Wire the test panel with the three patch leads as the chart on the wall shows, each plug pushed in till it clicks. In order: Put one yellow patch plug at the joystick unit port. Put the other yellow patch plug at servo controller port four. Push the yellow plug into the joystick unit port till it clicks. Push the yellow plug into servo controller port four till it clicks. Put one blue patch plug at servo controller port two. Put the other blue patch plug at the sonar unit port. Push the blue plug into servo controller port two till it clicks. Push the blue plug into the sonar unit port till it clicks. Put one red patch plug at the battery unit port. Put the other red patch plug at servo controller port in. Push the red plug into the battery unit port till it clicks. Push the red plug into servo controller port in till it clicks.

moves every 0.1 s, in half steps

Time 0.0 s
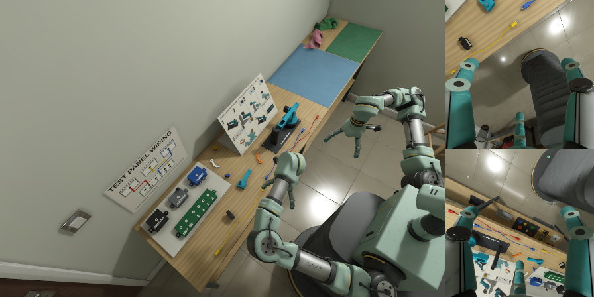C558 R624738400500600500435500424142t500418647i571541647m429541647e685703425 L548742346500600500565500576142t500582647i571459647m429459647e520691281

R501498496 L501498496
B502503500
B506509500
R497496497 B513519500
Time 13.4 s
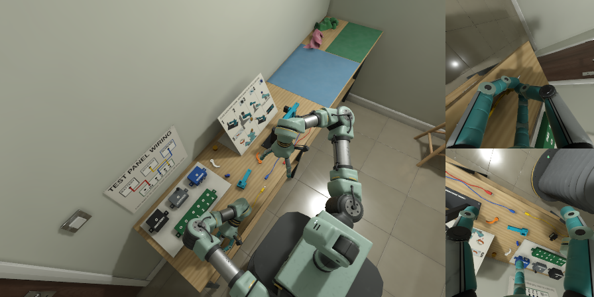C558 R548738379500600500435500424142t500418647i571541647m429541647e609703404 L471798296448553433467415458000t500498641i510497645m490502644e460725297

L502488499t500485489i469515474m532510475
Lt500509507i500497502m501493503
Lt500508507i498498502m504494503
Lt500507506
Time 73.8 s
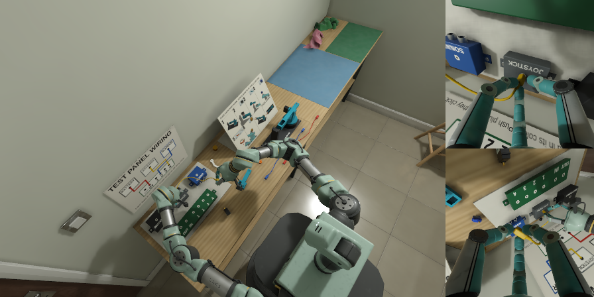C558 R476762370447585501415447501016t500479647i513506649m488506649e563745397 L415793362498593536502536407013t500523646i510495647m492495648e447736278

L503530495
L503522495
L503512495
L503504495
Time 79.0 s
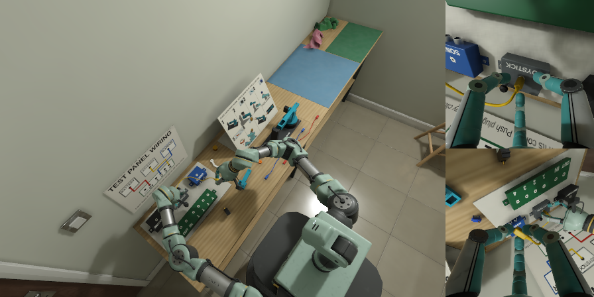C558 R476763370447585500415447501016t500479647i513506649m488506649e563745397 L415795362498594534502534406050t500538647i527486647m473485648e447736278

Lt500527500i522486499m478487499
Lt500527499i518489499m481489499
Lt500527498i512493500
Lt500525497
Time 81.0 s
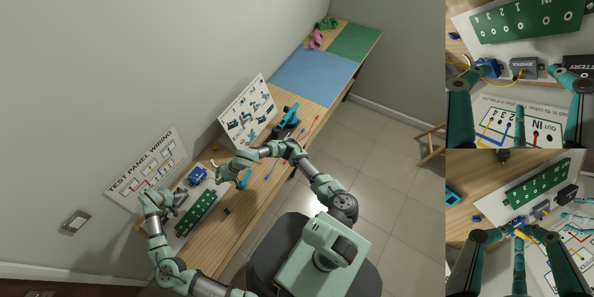C558 R476763370447585500415447501016t500479647i513506649m488506649e563745397 L417773351510593535472536411104t500560647i552470647m448470646e440724265

L518498457501542498500
L518496457502542499500
L519496459502542499500
L519496459502542499500
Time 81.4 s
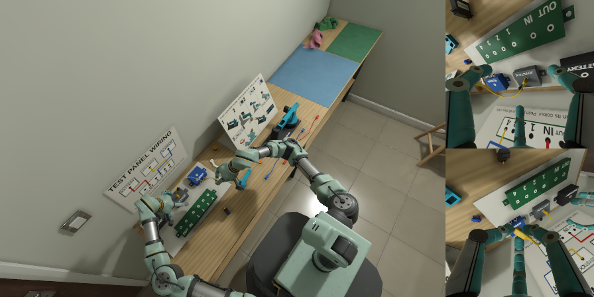C558 R476763370447585500415447501016t500479647i513506649m488506649e563745397 L421773342521593531448538423104t500560647i552470647m448470646e438724259

L519496461501544498500
L517498461501544498500
L519498461501542498500
L518498463501538498500
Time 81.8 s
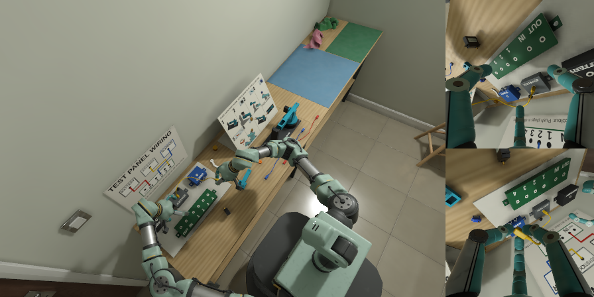C558 R476763370447585500415447501016t500479647i513506649m488506649e563745397 L424773335530592525430539440104t500560647i552470647m448470646e437723256

L516496470502532499500
L511498480502522499500
hold
hold
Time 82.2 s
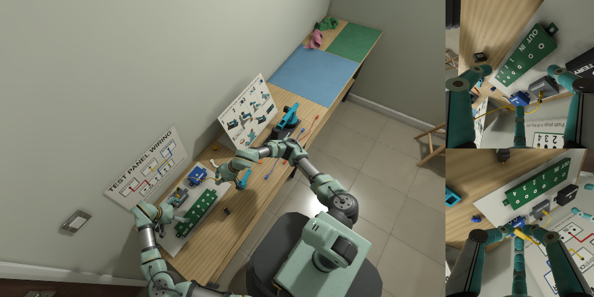C558 R476763370447585500415447501016t500479647i513506649m488506649e563745397 L426773331534592521422540452104t500560647i552470647m448470646e436722255

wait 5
L502498499
hold
hold
hold
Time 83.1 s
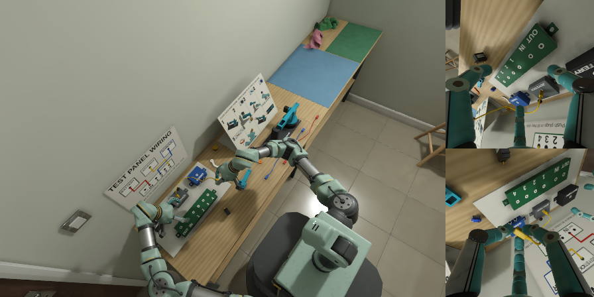C558 R476763370447585500415447501016t500479647i513506649m488506649e563745397 L426773331534592521422540452104t500560647i552470647m448470646e437722255

R501496498501494496500
R499496498503488489500
R493496498505478482500
R489498497506472477500
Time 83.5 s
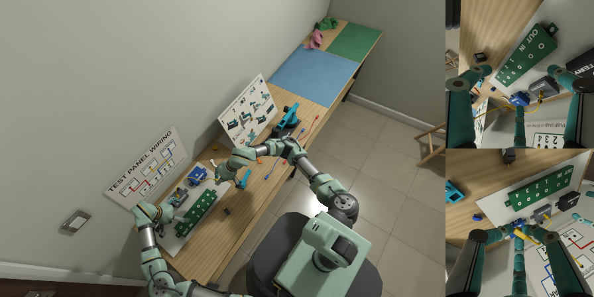C558 R475763370453588498412453492016t500479647i513506649m488506649e561742397 L426773331534592521422540452104t500560647i552470647m448470646e437722255

R488498493506468473500
R488498493506466473500
R488496493506466473500
R488498495506466473500
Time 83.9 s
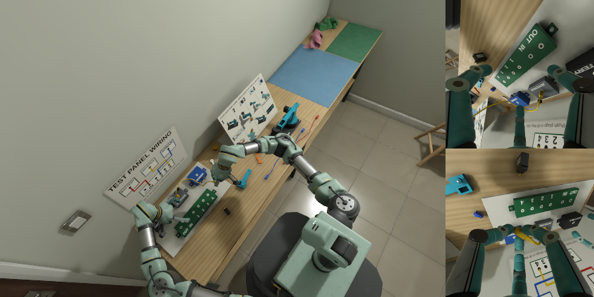C558 R473763369470595493409469472016t500479647i513506649m488506649e554733395 L426773331534592521422540452104t500560647i552470647m448470646e437722255

R486498496509468474500
R486500496511468474500
R488502493513468475500
R488504493514466477500
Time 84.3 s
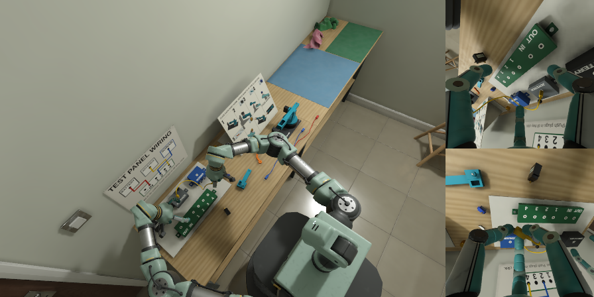C558 R471764368487599496413487452016t500479647i513506649m488506649e545724391 L426773331534592521422540452104t500560647i552470647m448470646e437722255

R489504493516466476500
R489504493516466478500
R489504491518468478500
R489506491519468480500
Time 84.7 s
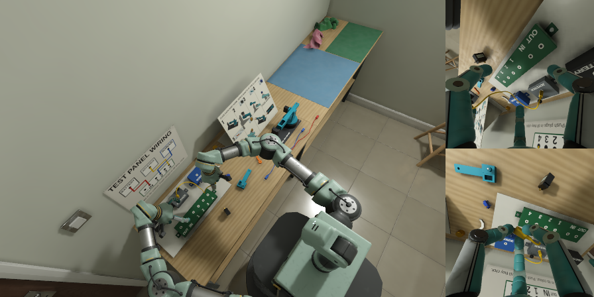C558 R468765367502600505425504434016t500479647i513506649m488506649e536716384 L426773331534592521422540452104t500560647i552470647m448470646e437722255

R489508491519468480500
R489508491519466482500
R489510491522466483500
R491514490523466485500
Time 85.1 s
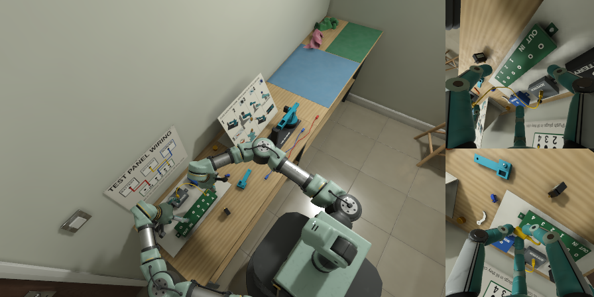C558 R466767366511598519441521422016t500479647i513506649m488506649e529711376 L425773331534592521422540452104t500560647i552470647m448470646e437722255

R493514490523468485500
R493516490525468486500
R492516488526466488500
R490518488526466490500
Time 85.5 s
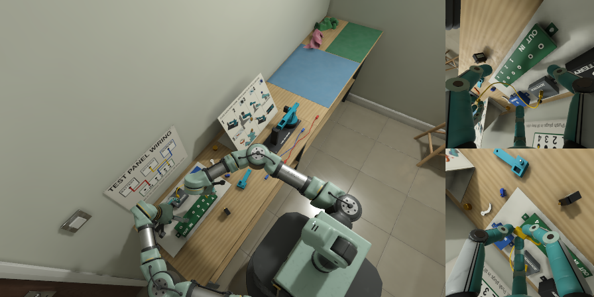C558 R464771364513592536461538416016t500479647i513506649m488506649e523709368 L425773331534592521422540452104t500560647i552470647m448470646e437722255

R490518488526466490500
R491522490526468490500
R493522490527466492500
R494524487527466494500
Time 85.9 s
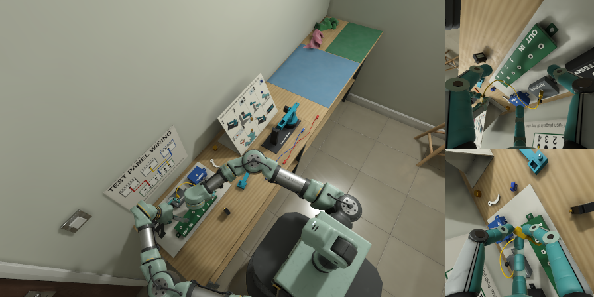C558 R462775363509584553481554418016t500479647i513506649m488506649e519709362 L425773331534592521422540452104t500560647i552470647m448470646e437722255

R494524487526466496500
R497526489527468498500
R497528490527468500500e487508477
R497530490527466500500
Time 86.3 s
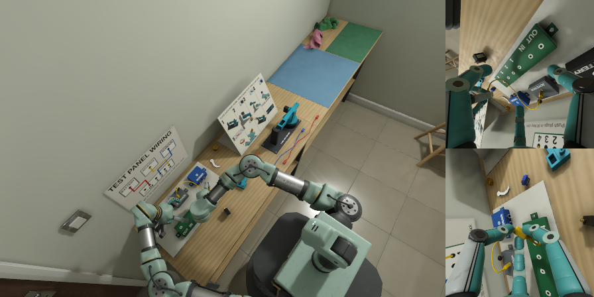C558 R460780361498574567498567426016t500479647i513506649m488506649e517710358 L426773331534592521422540452104t500560647i552470647m448470646e437722255

R497528490528466502500
R497528490528466502500
R497530490528468502500
R497530490526468503500
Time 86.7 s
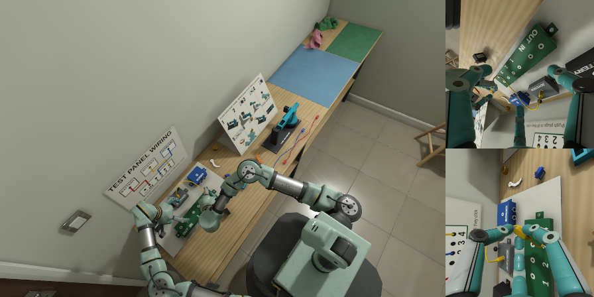C558 R458785360482561577512579440016t500479647i513506649m488506649e514712355 L426773331534592521422540452104t500560647i552470647m448470646e437723255

R497526490521472502500
R498518494517478501500
R499510496511488501500
hold
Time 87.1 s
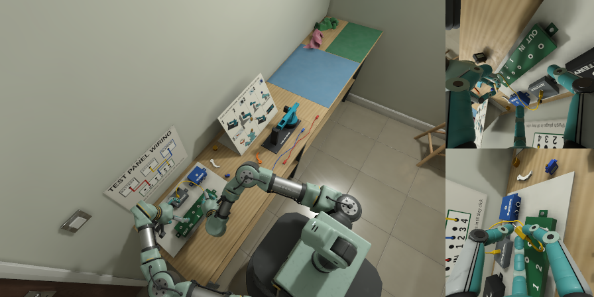C558 R457788359472553580518585450016t500479647i512506649m488506649e513714352 L426773331534592521422540452104t500560647i552470647m448470646e437723255

hold
R504496501
hold
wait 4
Rt500512501m505499499
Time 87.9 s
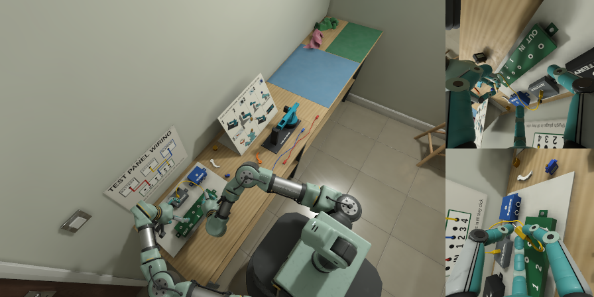C558 R457788359472553580518585450016t500479647i512506649m488506649e513714352 L426773331534592521422540452104t500560647i552470647m448470646e437723255

Rt500512500m506498499
Rt500510499
Rt500504499m506498499
hold
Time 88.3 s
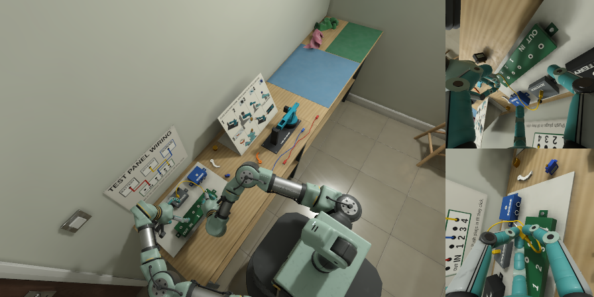C558 R457788359472553580518585450006t500491647i512506649m490505649e513714352 L426773331534592521422540452104t500560647i552470647m448470646e437723255

Rt500502500m506499499
hold
hold
hold
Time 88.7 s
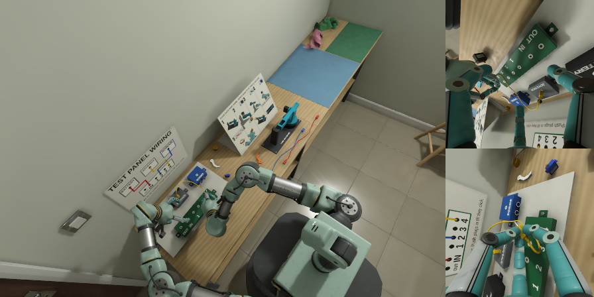C558 R457788359472553580518585450005t500492647i512506649m490505650e513714352 L426773331534592521422540452104t500560647i552470647m448470646e437723255

R502492501494504500500
R501484504487508498500
R498474507477516494500
R498468509469520493500
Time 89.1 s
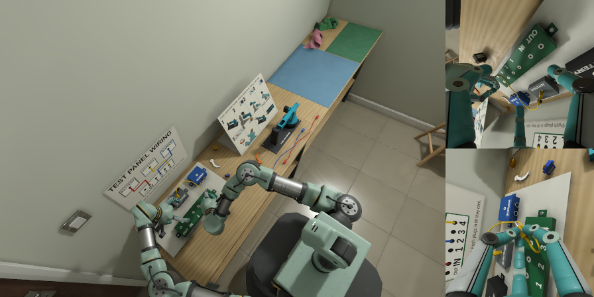C558 R457787359476559577517581444005t500493647i513506649m490505650e514713354 L425773331534592521422540452104t500560647i552470647m448470646e437723255

R498464509464524492500
R498464509462526493500
R500470508463526496500
R500476508464526498500
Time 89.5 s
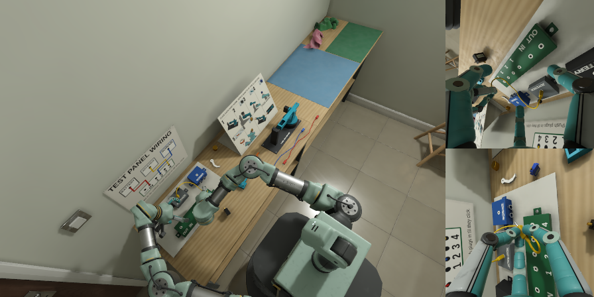C558 R457781360491576565509565425005t500493647i513506649m490505650e517710359 L426773331534592521422540452104t500560647i552470647m448470646e437723255

R501482510465526502500
R500486508465526502500
R501488510466528504500
R503488510464528505500
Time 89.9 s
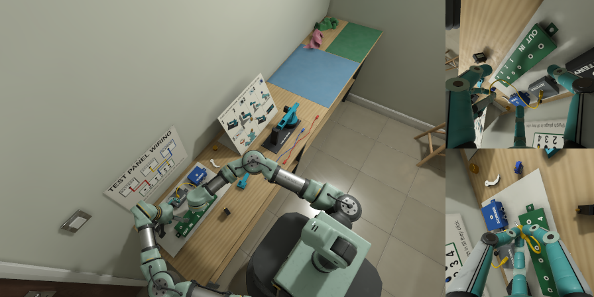C558 R456779361500588547495547412005t500493647i513506649m490505650e519712363 L426773331534592521422540452104t500560647i552470647m448470646e437723255

R503486511464528505500
R503486511464528505500
R503488511466528504500
R503488510466528504500
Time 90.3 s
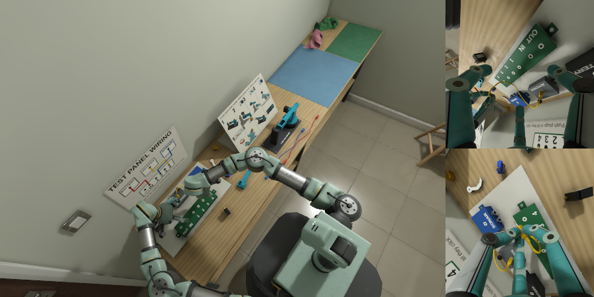C558 R457778363503596529480529406005t500493647i513506649m490505650e522714368 L426773331534592521422540452104t500560647i552470647m448470646e437723255

R505492509467528508500
R505496509468528512500
R507500508470528518500
R507502508472530519500
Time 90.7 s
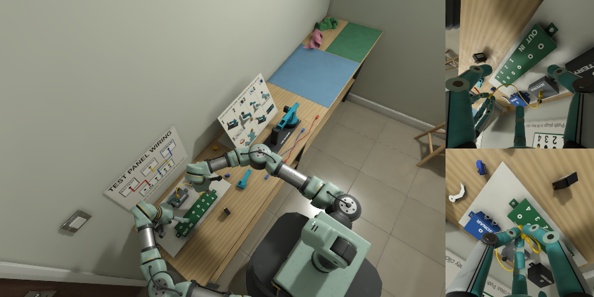C558 R457777364501600506461506408005t500493647i513506649m490505650e526718374 L425773331534592521422540452104t500560647i552470647m448470646e437723255

R509502508472530519500
R508502506472530519500
R508504506472530519500
R508504506472530519500
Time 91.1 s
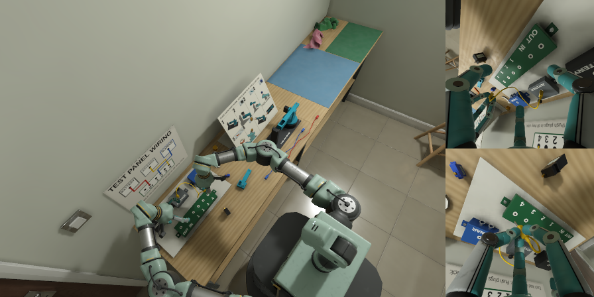C558 R457778365488599490445485418005t500493647i513506649m490505650e534725382 L426773331534592521422540452104t500560647i552470647m448470646e437723255

R509506508472530519500
R509504508472530519500
R508506506475530520500
R507508504478530523500
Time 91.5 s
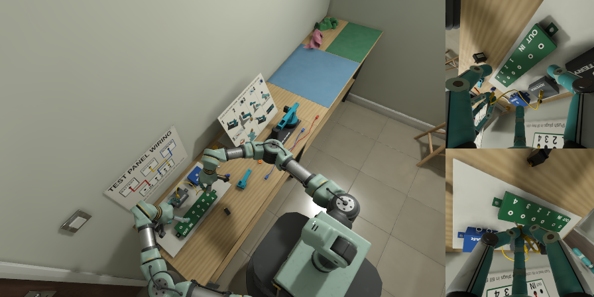C558 R457779366474594477433465434005t500493647i513506649m490505650e542734388 L426773331534592521422540452104t500560647i552470647m448470646e436723255

R509512502485532526500
R508516500490534528500e554578513
R508518500494534529500
R508520500494534529500
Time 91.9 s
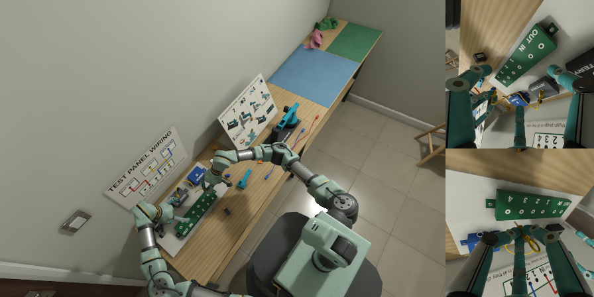C558 R458782366454586477429449452005t500493647i513506649m491505650e553747392 L426773331534592521422540452104t500560647i552470647m448470646e437722255

R509520502494534529500
R508518500494536529500
R508518500494536529500
R508518498495534526500
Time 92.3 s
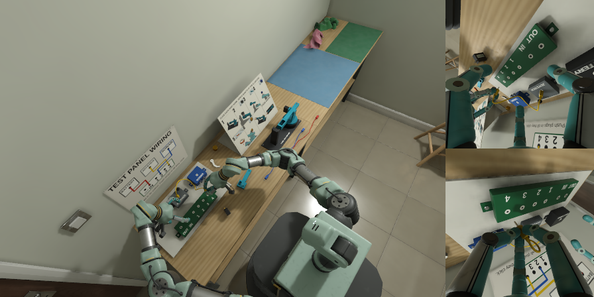C558 R458785367438577485430437467005t500493647i513506649m491505650e562760391 L426773331534592521422540452104t500560647i552470647m448470646e437722255

R506528498496524520500
R504532499498516513500
R502526499
R501510498
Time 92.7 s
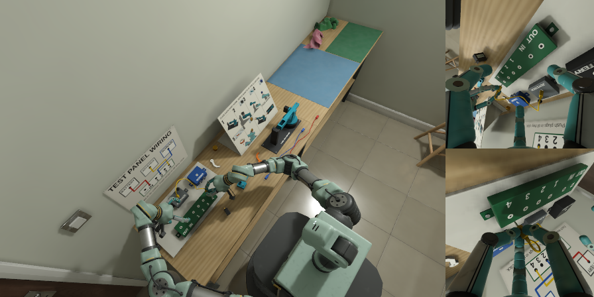C558 R459791367428569494433428479005t500493647i513506649m491505650e567769388 L426773331534592521422540452104t500560647i552470647m448470646e437722255

hold
hold
hold
R504500499502500501500
R504504499503500503500
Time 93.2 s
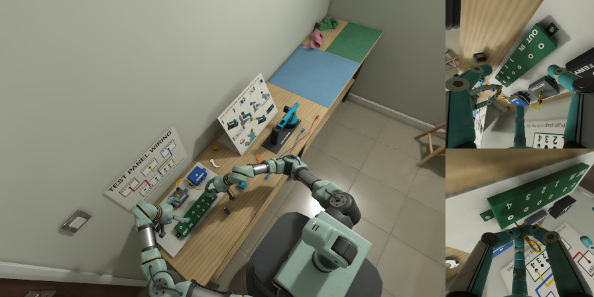C558 R459791367428569494434428479005t500493647i513506649m491505650e567769388 L426773331534592521422540452104t500560647i552470647m448470646e437722255

R506508498506500505500
R506510498506500506500
R505508496506500506500
R503506497
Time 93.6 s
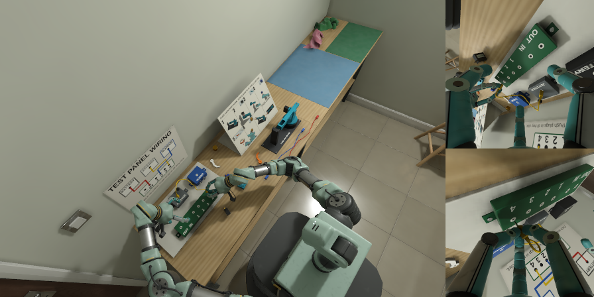C558 R459793367425566496436427476005t500493647i513506649m491505650e569772387 L426773331534592521422540452104t500560647i552470647m448470646e437722255

Re501514489
R502500499
hold
hold
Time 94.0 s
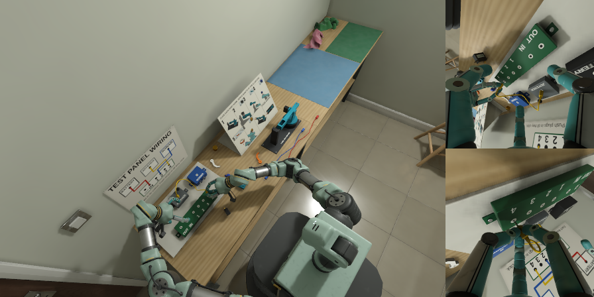C558 R459794367425566497437427476005t500493647i513506649m491505650e569774386 L426773331534592521422540452104t500560647i552470647m448470646e437722255

hold
R502498499
R500500500
R500504500
R502506499
R504508499
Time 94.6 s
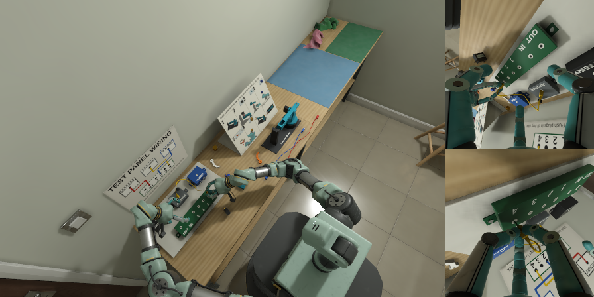C558 R459795367425566497436427476005t500493647i513506649m491505650e569774385 L426773331534592521422540452104t500560647i552470647m448470646e437722255

R504508499
R502508499
R502504499
hold
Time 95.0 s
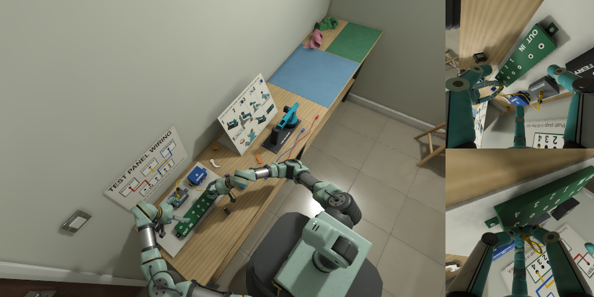C558 R459797367425566497437427476005t500493647i512507649m491505650e570775385 L426773331534592521422540452104t500560647i552470647m448470646e437722255

hold
hold
R502496499503500495500
R499496498503500489500
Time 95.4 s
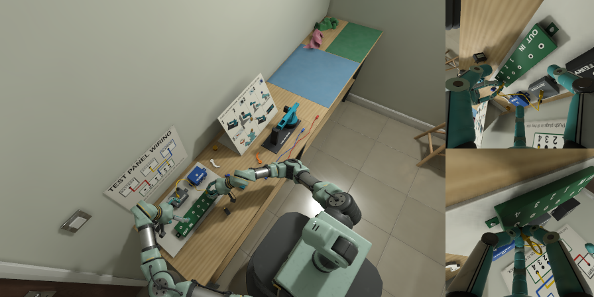C558 R459796367426567497435428475004t500493647i512507649m491505650e569775385 L426773331534592521422540452104t500560647i552470647m448470646e437722255

R498494499504502478500
R498494499504502472500
R498492499507502467500
R498494499506502465500
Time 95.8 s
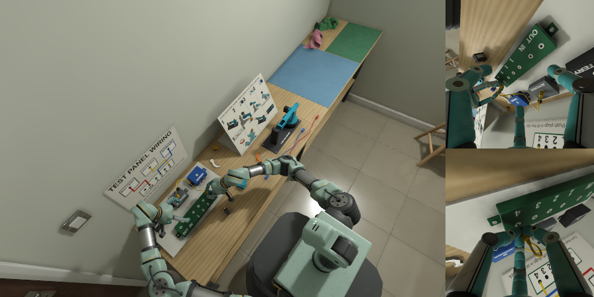C558 R459796367439579500424441474004t500493647i512507649m491505650e562767387 L426773331534592521422540452104t500560647i552470647m448470646e437722255

R498494499506502465500
R497494497504504465500
R497494497503502470500
R498494499504502478500
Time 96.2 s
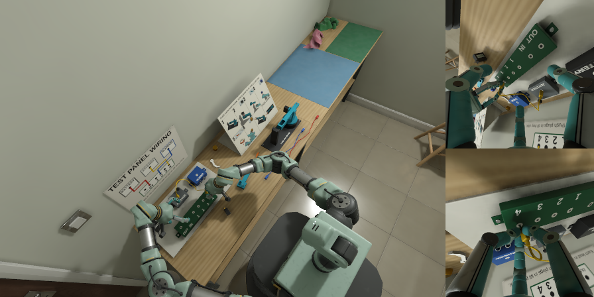C558 R458796367456590503413458474004t500493647i512507649m491505650e551757386 L426773331534592521422540452104t500560647i552470647m448470646e437722255

R500494500502500487500
hold
hold
hold
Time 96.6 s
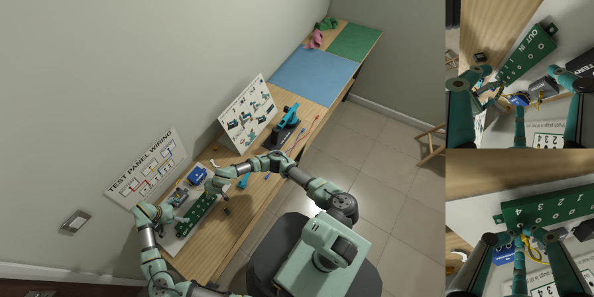C558 R458796367459591504411462474004t500493647i512507649m491505650e548754386 L426773331534592521422540452104t500560647i552470647m448470646e437722255

Rt500499500i490494495m498501499
Rm495503499
Ri490495495m493505500
Rm498505499
